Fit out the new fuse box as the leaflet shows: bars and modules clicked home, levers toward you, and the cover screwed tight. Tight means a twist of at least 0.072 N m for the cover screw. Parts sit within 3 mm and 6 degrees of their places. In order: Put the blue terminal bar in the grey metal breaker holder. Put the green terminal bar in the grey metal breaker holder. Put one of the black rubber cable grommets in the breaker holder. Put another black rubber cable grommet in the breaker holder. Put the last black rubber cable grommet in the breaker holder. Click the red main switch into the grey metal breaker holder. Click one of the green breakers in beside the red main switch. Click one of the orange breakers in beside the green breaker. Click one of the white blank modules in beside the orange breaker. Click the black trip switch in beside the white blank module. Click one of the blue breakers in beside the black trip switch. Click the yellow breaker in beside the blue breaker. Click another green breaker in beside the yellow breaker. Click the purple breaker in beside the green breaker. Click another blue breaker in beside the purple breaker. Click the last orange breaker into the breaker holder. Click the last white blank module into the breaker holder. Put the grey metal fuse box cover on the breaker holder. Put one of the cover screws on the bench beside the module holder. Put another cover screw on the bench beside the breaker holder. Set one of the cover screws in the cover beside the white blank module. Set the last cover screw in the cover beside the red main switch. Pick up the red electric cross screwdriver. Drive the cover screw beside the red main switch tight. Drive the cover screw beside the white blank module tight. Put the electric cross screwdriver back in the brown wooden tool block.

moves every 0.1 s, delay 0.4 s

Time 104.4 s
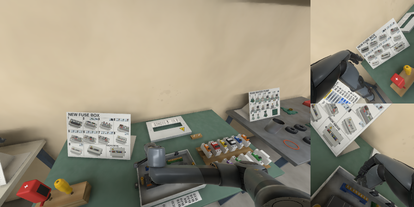C535 R493652332498600501475498597007t517535623i525559625m506559625r487542557e587607290 L365577291502600500499500400096t517513622i529394623m506393625r482393621e381573191 E486534

R498501501
R498502501
R499502500
R500502500
R500503500t503519493r500501499
R500503500
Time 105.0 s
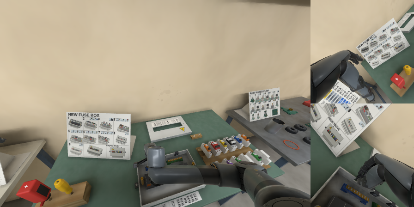C535 R492653333497600501476498597007t517535623i525559625m506559625r487542557e587608290 L365577291502600500499500400096t517513622i529394623m506393625r482393621e380573191 E486534

R500503499
hold
R500501500
hold
hold
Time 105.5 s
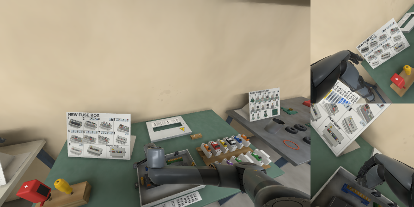C535 R492654333497600501476498597007t517535623i525559625m506559625r486543556e587608289 L365577291502600500499500400096t517513622i529394623m506393625r482393621e380573191 E486534

R501502500t504522491i499487495m500489495
R501504500t505529487i499483493m500486493
R500506500t505530486
R499507500t505531486i499482493m500485493
R500507501
R500507501
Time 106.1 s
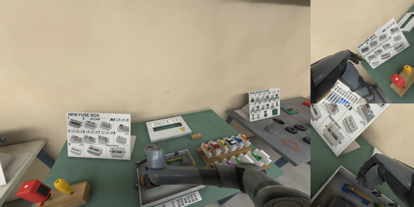C535 R492655333497600501476498597007t517536623i525559625m506559624r486543556e587609289 L365577291502600500499500400096t517513622i529394623m506393625r482393621e380573191 E486534

R501506501
R501505501
R500505501
R500505500
R500504500
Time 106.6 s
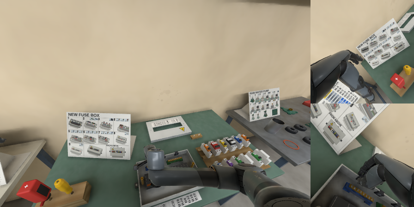C534 R492659333497600501476498597007t517535624i525558625m506559624r486543556e586610289 L365577291502600500499500400096t517513622i529394623m506393625r482393621e380573192 E486534

R500504501499500500500
hold
hold
hold
R500502500
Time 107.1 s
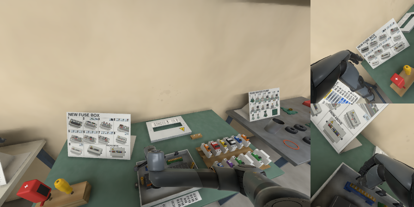C534 R492660333497600502476498597007t517535624i525558625m506558624r486543556e586610288 L365577291502600500499500400096t517513622i529394623m506393625r482393621e380573192 E486534

R500500500
hold
hold
hold
Rt502517495i499491497m500493497
Rt500499500i500499500m500499500
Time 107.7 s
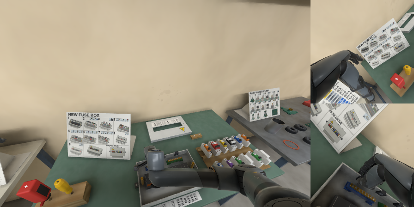C534 R492660333497600501476499597007t517535624i525558625m506558624r486543556e586610288 L365577291502600500499500400096t517513622i529394623m506393625r482393621e380573191 E486534

R500500500i500501500m500501500
R500500500t500499500i500502500m500502500
Rt500499500i500502500m500502500
Rt500498500i500503500m500503500
Rt500492499i501508499m500508499r500499504
Rm500507500r500499505
Rr500499505
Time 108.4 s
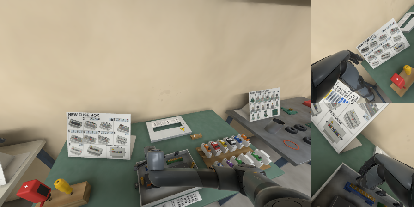C535 R492660333497600501476499597011t517532624i525560625m506560625r486543556e586610288 L365577291502600500499500400096t517513622i529394623m506393625r482393621e380573191 E486534

Rt500498500i500502500r500499505
Rr500499505
R500499500r500499504
R500494500
R500486500e501495505
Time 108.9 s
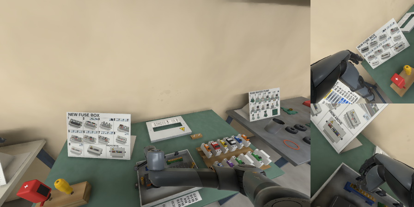C535 R492660333497600501476499597026t517526623i525568624m506568625r487542561e586610288 L365577291502600500499500400096t517513622i529394623m506393625r482393621e380573191 E486534

R500478500r500500501e502493507
R500473500e501493507
R500472500
R500475500
R500482500
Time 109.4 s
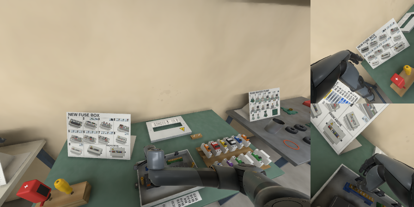C535 R492656333497600501476499597027t517525623i525569624m506568625r487540566e587608290 L365577291502600500499500400096t517513622i529394623m506393625r482393621e380573191 E486534

R500491500
hold
hold
hold
R500498500 L500498500
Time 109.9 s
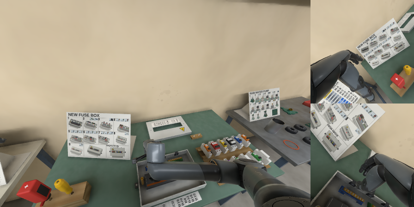C534 R492644333497600501476499597027t517525623i525569624m506568625r487540567e587606292 L365577291502600500499500400096t517513622i529394623m506393625r482393621e380573191 E486534

R500492500e500491501 L500492500e500492500
R500483500e500482501 L500483500e500483500
R500476500e500477501 L500476500e500477500
R500473499e500477501 L501473499e499476501
R500474499e500478501 L501474499e499477501
R500479500e500479500 L500478500e500479500
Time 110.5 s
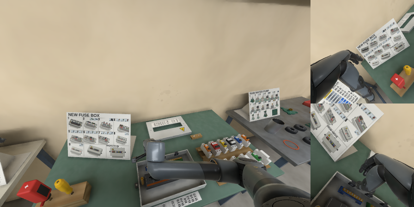C535 R492643333497600501476499597027t517525623i525569624m506568625r487540567e587605292 L365576291502600500499500400096t517513622i529394623m506393625r482393621e380571191 E486534

R501480501e500479500 L500480500e500479500
R500483500e500480499 L500482500e501481499
R500489500e500484498 L500489500e501485498
hold
L500500500
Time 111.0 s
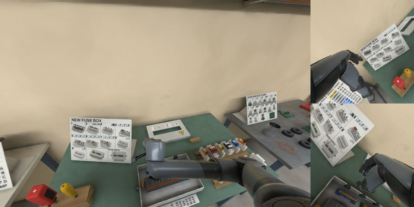C534 R492642333497600501476499597027t517525623i525569624m506568625r487540567e587605293 L365575291502600500499500400096t517513622i529394623m506393625r482393621e380571192 E486534

hold
hold
hold
B497500500
B487500500
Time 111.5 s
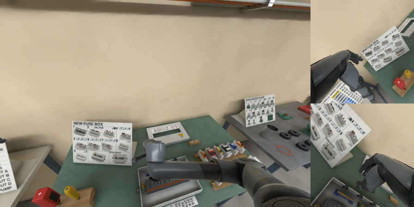C534 R492644333497600501476499597027t517525623i525569624m506568625r487540567e587606292 L365577291502600500499500400096t517513622i529394623m506393625r482393621e380573191 E486534

B472500499
B458500497
B448500496
B442501497
B439501497
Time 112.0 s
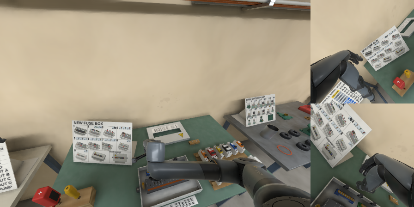C535 R492644332497600500476499597027t517525623i525569624m506568625r487540567e587606288 L365577291502600499499499400096t517513622i529394623m506393625r482393621e381572187 E486534

B441501498
B447500500
B457500501
B469500500
B484500499
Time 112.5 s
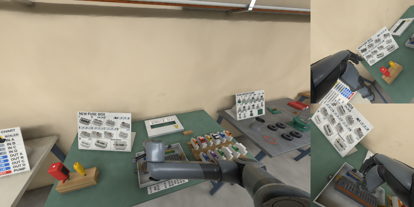C534 R492644333497600501476499597027t517525623i525569624m506568625r487540567e587606290 L365576291501600500499500400096t517513622i529394623m506393625r482393621e381573189 E486534

B496500497
B501500490
B501500478
R501500500 L501500501 B500500465
B500500454
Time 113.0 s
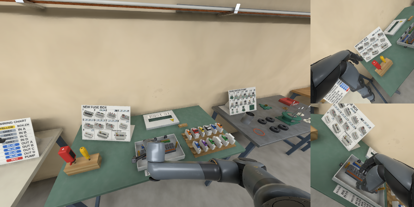C534 R492643334497600501476498597027t517525623i525569624m506568625r487540567e586606294 L365576292501600501499501400096t517513622i529394623m506393625r482393621e380573194 E486534

B500500445
R502500500 L502499501 B500500437
B500500430
B500500424
B500500421
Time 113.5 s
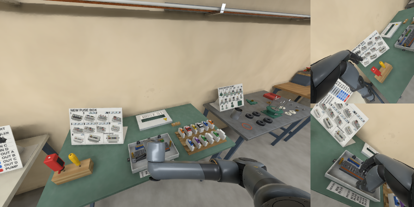C534 R492644333497600501476499597027t517525623i525569624m506568625r487540567e589606291 L366577292502600500499500400096t517513622i529394623m506393625r482393621e380573195 E486534

L502499499 B499500420
B499500420
B500500422
R500500500 B500500427
B500500434
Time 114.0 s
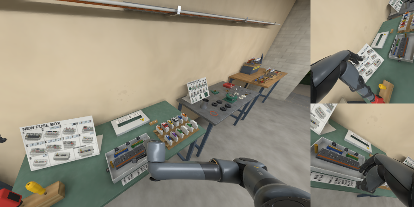C535 R492644333497600500476499597027t517525623i525569624m506568625r487540567e590606289 L366577292502600500499500400096t517513622i529394623m506393625r482393621e380572195 E486534

B500500441
B500500450
L500499498 B499500460
L499500498 B500500471
R499500499 B500500483
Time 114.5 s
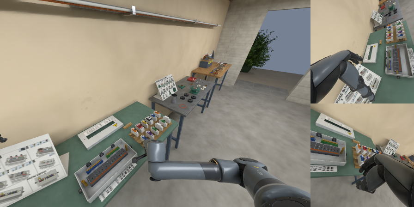C535 R492644332497600500476499597027t517525623i525569624m506568625r487540567e589606290 L366577292502600500499500400096t517513622i529394623m506393625r482393621e380572194 E486534

R497500500 L498500499 B501500496
L498500499 B505500510
B513501524
L499501500 B522501540
B529502552
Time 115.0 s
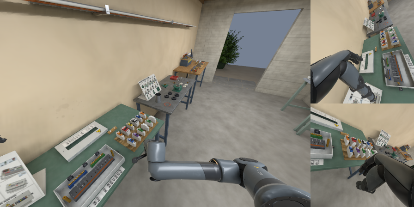C535 R492644332497600500476499597027t517525623i525569624m506568625r487540567e586606292 L365577291501600500499500400096t517513622i529394623m506393625r482393621e380573191 E486534

R498501503 L497502503 B535502561
B540503568
R498500500 B543503573
R498500499500499500500 L499500499 B544503576
R499500499 B543503573
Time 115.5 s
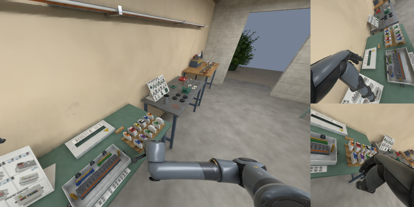C534 R492644333497600501476499597027t517525623i525569624m506568625r487540567e584606296 L365577291501600500499500400096t517513622i529394623m506393625r482393621e380573190 E486534

B541503569
B536503562
B530502551
R501499498 L501499498 B524501538
L502498498 B516501524
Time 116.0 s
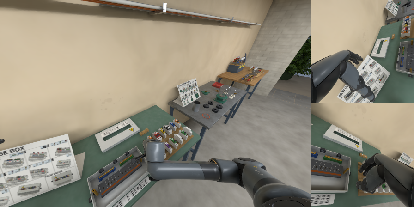C535 R491644332497600500475499597027t517525623i525569624m506568625r487540567e584606296 L365577291502600500499500400096t517513622i529394623m506393625r482393621e381573190 E486534

B507501512
R503499499 L503498499
R503499498501501500500
hold
R500500500500500500500
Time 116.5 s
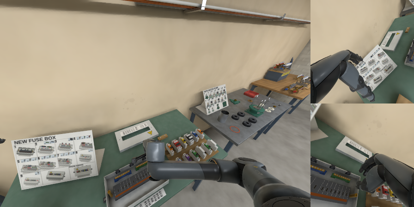C535 R492644332497600500475499597027t517525623i525569624m506568625r487540567e587606292 L365577291502600500499500400096t517513622i529394623m506393625r482393621e381573190 E486534

hold
hold
hold
hold
R509501505500499500500t500495500i500505500m500505500 B500500500
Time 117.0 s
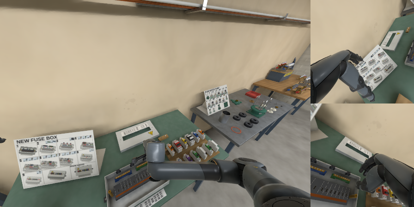C534 R492644333497600501476498597027t517525623i525569624m506568625r487540567e587606292 L365576291502600500499500400096t517513622i529394623m506393625r482393621e380573191 E486534

R518504512500498500500t500490500i501510500m500511500
R528507519500496500500t500485500i501515500m500515500
R537508525500495500500t500487500i501513500m500513500
R542509528500494500500e532474491
R542510528500494500500e530473492
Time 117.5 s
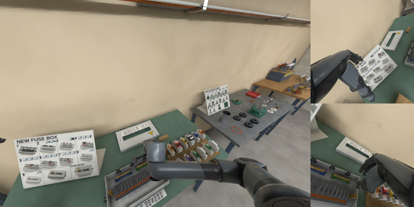C534 R495644334497600501475498597032t517523623i526571624m506571625r487540567e590604291 L365577291502600500499500400096t517513622i529394623m506393625r482393621e381573192 E486534

R541509528500494500500e525474492
R541510527500495500500e521476492
R540510527501495500500
R539510527501495500500
R539510526500495500500
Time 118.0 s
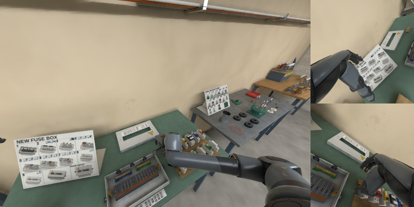C534 R514649348497600500465499594061t517508623i527586624m506586625r487540567e605592287 L365576291502600500499500400096t517513622i529394623m506393625r482393621e380573191 E486534

R537512524500496500500
R529517519500497500500
R521521513
R514522508
R509521504
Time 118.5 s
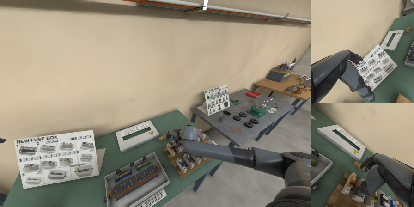C535 R535655363497600500456499590062t516508623i527586624m506586625r487540567e612582285 L365577291502600500499500400096t517513622i529394623m506393625r482393621e380573191 E486534

R504518501
R500516500
R500512500
R499508500
R500504500
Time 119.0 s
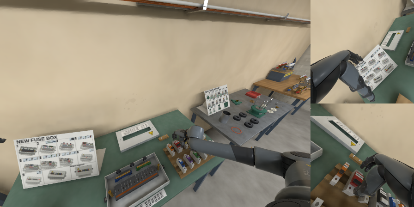C535 R544665368497600500454499589062t516508623i527586624m506586625r487540567e610586285 L365577291502600500499500400096t517513622i529394623m506393625r482393621e380573191 E486534

hold
hold
Rt500506500i499494500m500495500
hold
Rt500506500m500495500
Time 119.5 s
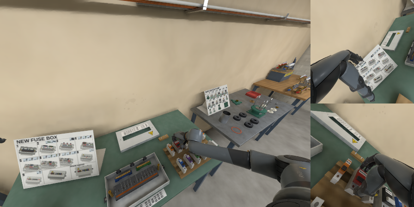C535 R544670368497600500454499589062t516508623i527586624m506586625r487540567e609588284 L365577291502600500499500400096t517513622i529394623m506393625r482393621e381573191 E486534

Rt500504500i500495500m500495500
Rt500504500i500495500m500495500
Ri500495500m500495500
Rt500504500i500499500m500495500
Rt500504500i500501500m500495500
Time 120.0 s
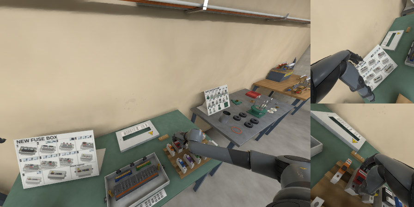C535 R544670368497600500454498589049t517514624i527580624m506581625r487540567e609588284 L365577291502600500499500400096t517513622i529394623m506393625r482393621e380573191 E486534

Rt501500500i500500501m500499500
Rt501509499i500495500m500496499r500500499
R500501500t502519496i499490498m500491497r500500497
Rt502526494i499487497m500487496
Rr500500497
Rt502526494i499487498m500486496r500500497
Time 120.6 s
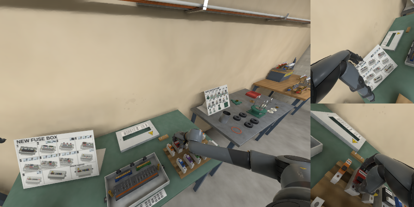C534 R544670368497600500454498589042t517517624i526576625m506576625r487540567e609588284 L365577291502600500499500400096t517513622i529394623m506393625r482393621e380573191 E486534

Rr500500497
Rr500500497
hold
R500498500r500500497
R500494500
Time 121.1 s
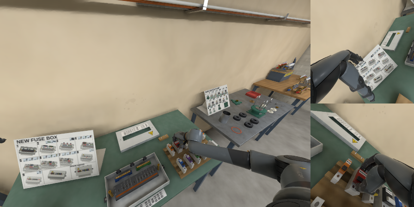C534 R544670368497600500454499589039t517519623i526574625m506575624r487541562e609588285 L365577291502600500499500400096t517513622i529394623m506393625r482393621e381573191 E486534

R500485500
R500473501r500501498
R500462500e510474503
R500455499e511468502
R495460495r500502499e509474500
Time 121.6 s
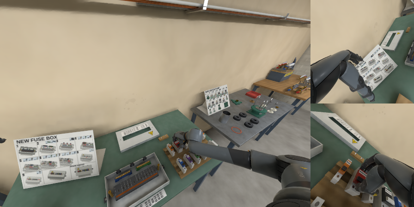C535 R544668368497600500454499589039t516519624i526574625m506574624r487541558e610587284 L365577291502600500499500400096t517513622i529394623m506393625r482393621e380573191 E486534

R485470488e504486500
R475484480e500500499
R466494474e496511500
R461501470e493519502
R460503469e491523503
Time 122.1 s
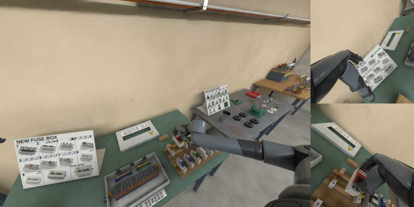C535 R541648365497600500455498589039t516519624i526574625m506574624r486543556e614575285 L365576291502600500499500400096t517513622i529394623m506393625r482393621e380573191 E486534

R461502470
R461501470
R461501470
R461502470
R460503471
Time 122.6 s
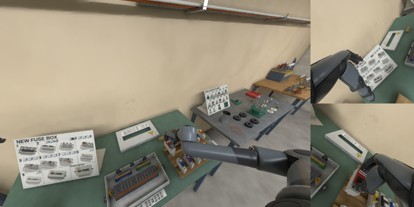C535 R522648350498600500455499589039t516519624i526574625m506574624r486543556e611584286 L365576291502600500499500400096t517513622i529394623m506393625r482393621e380573191 E486534

R458505471e473527507
R458506470e470526507
R459507471e468525505
R460508472e466524503
R459508472e464523502
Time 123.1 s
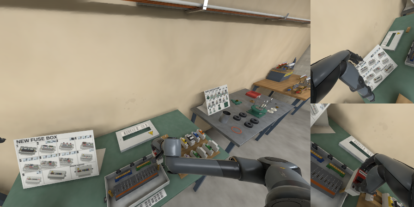C535 R501649334498600500455499589039t516519624i526574625m506574624r486543556e598599288 L365576291502600500499500400096t517513622i529394623m506393625r482393621e380573191 E486534

R459507473e462521501
R459507474e461518500
R459507474e461515499
R459508474e460513498
R461508474e461512496
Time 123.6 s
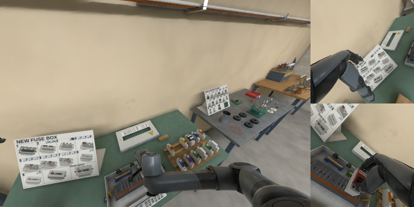C535 R479654319498600500455499589039t516519624i526574625m506574624r486543556e579612290 L365577291502600500499500400096t517513622i529394623m506393625r482393621e380573191 E486534

R463508475e463510494
R469509479e470507494
R479512486
R488513492
R494511496
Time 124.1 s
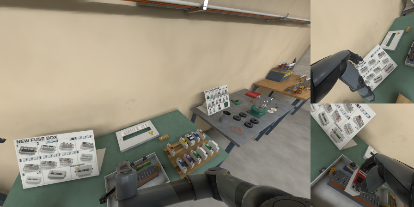C535 R457658306498600500455499589039t516519624i526574625m506574624r486543556e558619288 L365577291502600500499500400096t517513622i529394623m506393625r482393621e381573191 E486534

R497506498
R499502499
hold
hold
hold
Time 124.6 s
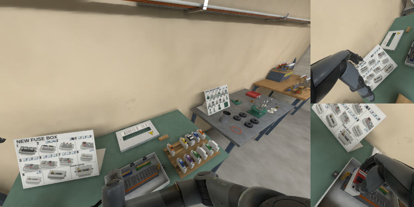C535 R450664301498600500455499589039t516519624i526574625m506574624r486543556e551621286 L365576291502600500499500400096t517513622i529394623m506393625r482393621e380573191 E486534

R501500500
R501501501500500501500
R501503501
R500503501499500500500
R500503500
R500502500
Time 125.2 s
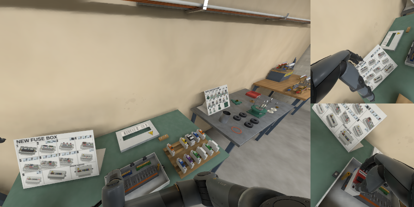C535 R450665301497600500454498589039t516519624i526574625m506574624r486543556e552621286 L365576291502600500499500400096t517513622i529394623m506393625r482393621e381573191 E486534

R500503500
R500504500
R500503499
R501502499
R501501500
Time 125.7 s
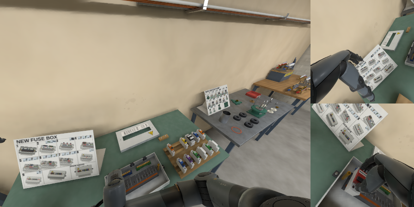C535 R450667302497600499454499589039t516519624i526574625m506574624r486543556e552621285 L365576291502600500499500400096t517513622i529394623m506393625r482393621e381573191 E486534

hold
hold
hold
R500501500
R500502500
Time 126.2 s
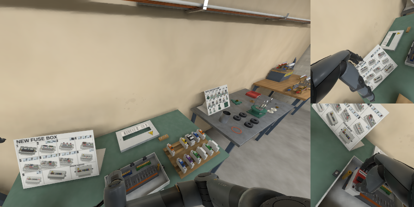C535 R450668302497600499454499589039t516519624i526574625m506575624r486543556e552621285 L365576291502600500499500400096t517513622i529394623m506393625r482393621e381573191 E486534

R500502499
R500501499
hold
R501500500
hold
hold
